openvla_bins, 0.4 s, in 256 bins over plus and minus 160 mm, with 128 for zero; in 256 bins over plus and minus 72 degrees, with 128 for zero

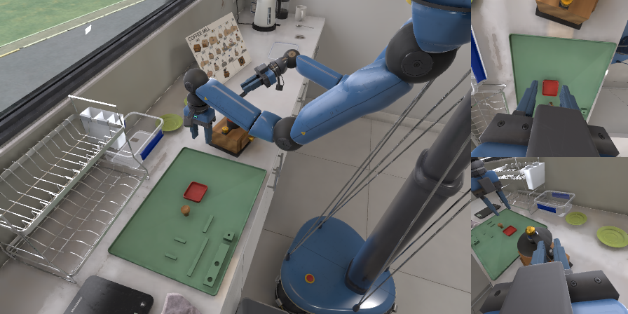R 41 -286 1208, -85 52 4, -38 -66 65, 18. L -119 -72 1035, -1 69 72, 89 33 -31, 45. Base. Camera 1737, 1 -70 -71

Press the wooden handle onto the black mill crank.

132 127 127 128 128 128 49 110 187 102 128 131 131 123 128 128 128
